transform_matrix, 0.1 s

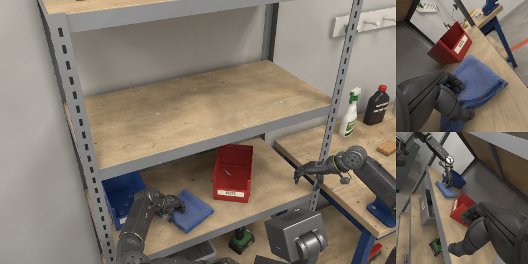R 450 25 1125, 1 21 -98, 4 98 21, 53, tips 12 6 104, 17 72 105, 3 72 105, -10 72 102, -23 74 92. L 291 471 972, 11 -3 -99, -91 41 -11, 45, tips 12 -11 104, 18 -68 105, 3 -68 105, -11 -68 102, -23 -70 92. Camera -602 44 2010, 78 29 -55, 34 -94 -1
right matrix: -0.999 0.036 0.012 0.450 0.038 0.977 0.211 0.025 -0.004 0.211 -0.977 1.125; gripper: 0.053; thumb: 0.012 0.006 0.104; index: 0.017 0.072 0.105; middle: 0.003 0.072 0.105; ring: -0.010 0.072 0.102; little: -0.023 0.074 0.092
left matrix: -0.407 -0.907 0.109 0.291 -0.913 0.406 -0.027 0.471 -0.020 -0.111 -0.994 0.972; gripper: 0.045; thumb: 0.012 -0.011 0.104; index: 0.018 -0.068 0.105; middle: 0.003 -0.068 0.105; ring: -0.011 -0.068 0.102; little: -0.023 -0.070 0.092

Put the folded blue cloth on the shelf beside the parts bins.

right matrix: -0.999 0.036 0.012 0.450 0.038 0.977 0.212 0.025 -0.004 0.212 -0.977 1.125
left matrix: -0.404 -0.909 0.100 0.289 -0.915 0.403 -0.024 0.472 -0.018 -0.101 -0.995 0.972; gripper: 0.044; thumb: 0.013 -0.010 0.104; little: -0.024 -0.069 0.092
